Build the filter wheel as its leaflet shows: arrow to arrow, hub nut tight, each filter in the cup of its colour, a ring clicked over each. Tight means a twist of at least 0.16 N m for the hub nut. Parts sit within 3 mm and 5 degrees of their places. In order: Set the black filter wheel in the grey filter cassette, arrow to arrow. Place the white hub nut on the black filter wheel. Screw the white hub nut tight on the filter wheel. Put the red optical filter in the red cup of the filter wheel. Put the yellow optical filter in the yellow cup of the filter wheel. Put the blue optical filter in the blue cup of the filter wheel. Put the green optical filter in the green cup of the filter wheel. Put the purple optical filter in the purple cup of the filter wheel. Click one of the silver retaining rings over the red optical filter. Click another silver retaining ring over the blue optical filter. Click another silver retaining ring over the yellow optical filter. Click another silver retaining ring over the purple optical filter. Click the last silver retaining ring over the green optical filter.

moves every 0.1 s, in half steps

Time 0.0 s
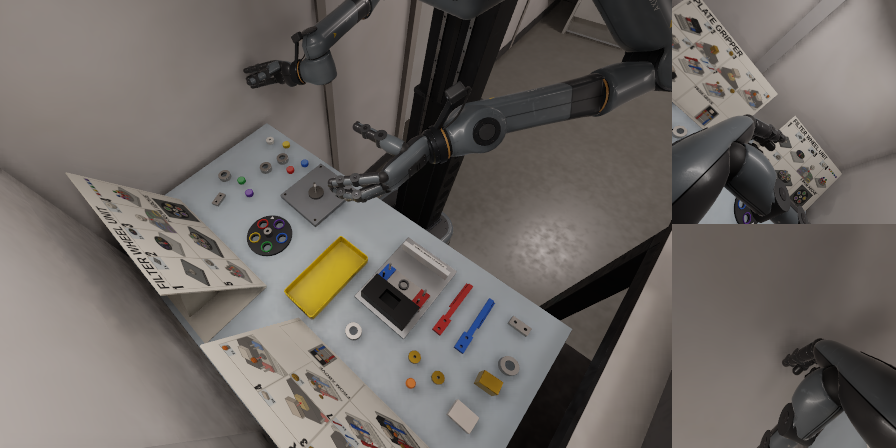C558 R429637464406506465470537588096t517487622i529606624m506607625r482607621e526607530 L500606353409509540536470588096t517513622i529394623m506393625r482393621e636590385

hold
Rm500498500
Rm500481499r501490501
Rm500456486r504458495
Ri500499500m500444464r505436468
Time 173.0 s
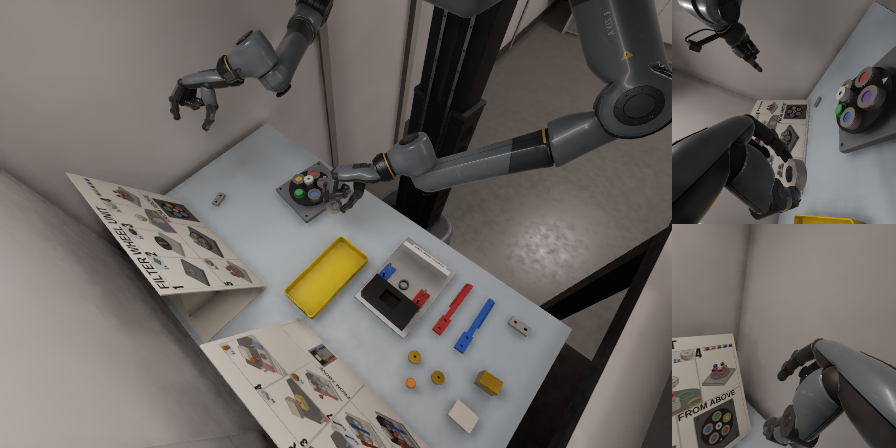C558 R407623405457582463411466529031t517514624i526579625m506544575r487540567e478609500 L489659368455580460589534469018t516477623i526431625m506455564r486457556e608587355

L436494559491532482500e422494466
L438498558491532482500e407484461
L440504558491532482500e397476462
L440512558491532482500e387472470
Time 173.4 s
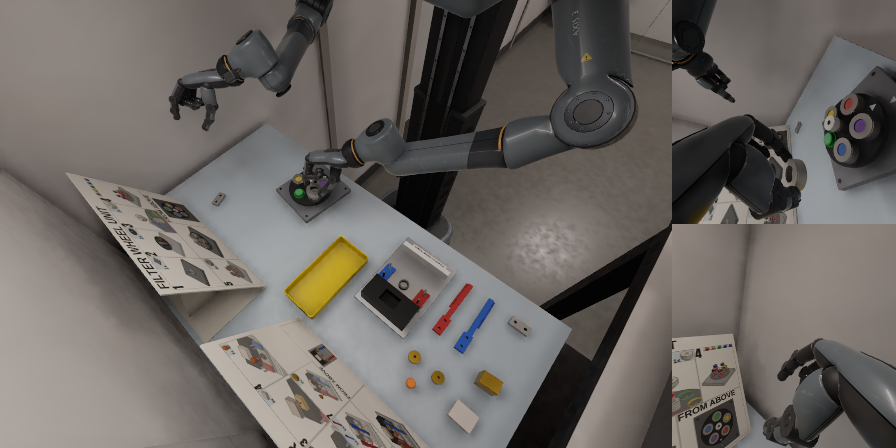C558 R407623405457582463411466529031t517514624i526579625m506544575r487540567e478609500 L475660380457583465582520446018t516477623i526431625m506455564r486457556e589585347

L438520558493532481500
L440536558495526485500t505483496
L446552551496518489500
L468556535500510494500
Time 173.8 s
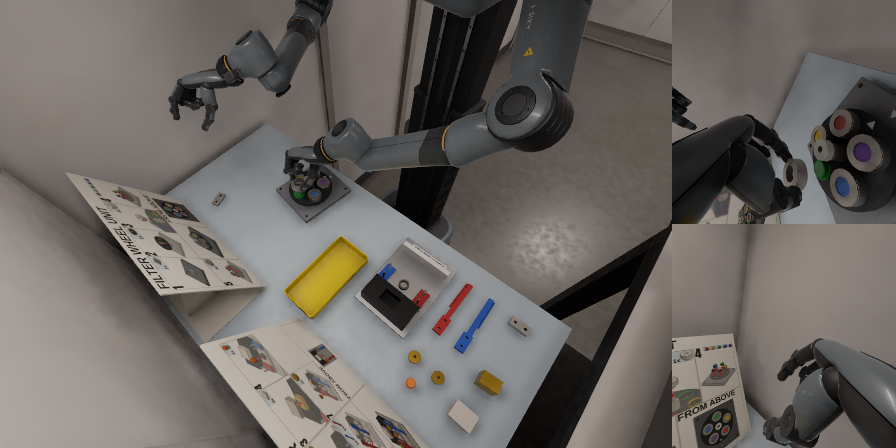C558 R407623405457582463411466529031t517514624i526579625m506544575r487540567e478609500 L463669391460586469573509432018t518478623i526431625m506455564r486457556e566584348

L486546515
L499526504
hold
L502500499500500500500
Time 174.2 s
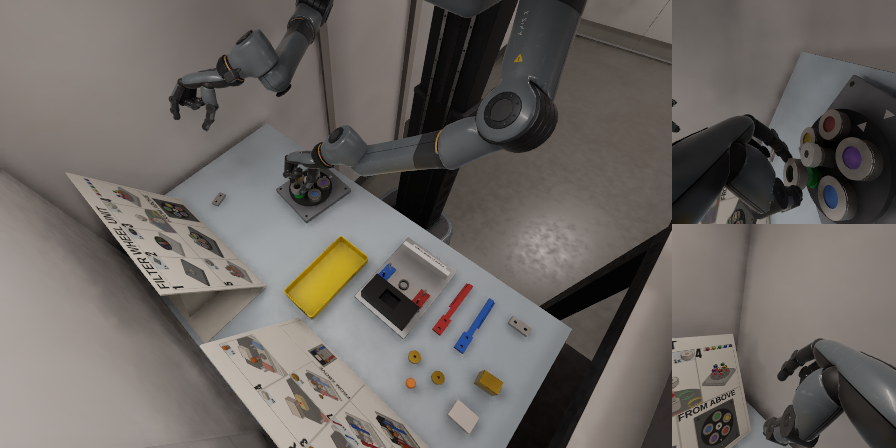C558 R407623405457582463411466529031t517514624i526579625m506544575r487540567e478609500 L463674393460587470572510432018t518478623i526431625m506455564r486457556e564589352

hold
Lt502483496
L500504500
L502508499
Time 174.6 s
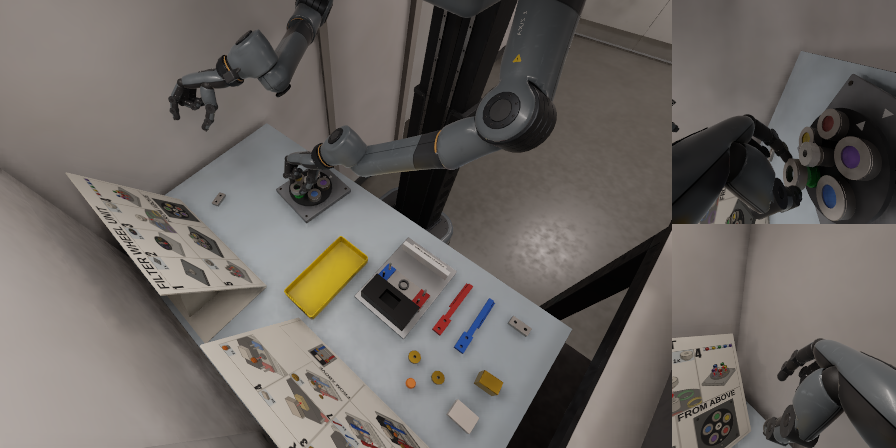C558 R407623405457582463411466529031t517514624i526579625m506544575r487540567e478609500 L462675393460587470572509432018t517478623i526431625m506455564r486457556e565589352

L503510501
L503510501
L500510500
L500512500
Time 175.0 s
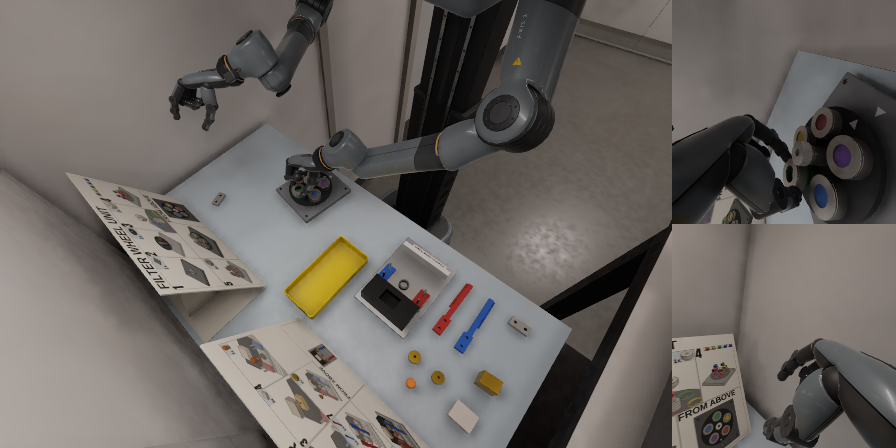C558 R407623405457582463411466529031t517514624i526579625m506544575r487540567e478609500 L463677393460587470572509432018t517477623i526431625m506455564r486457556e565591354

L500512500
L501510502
L500510500
L502512499
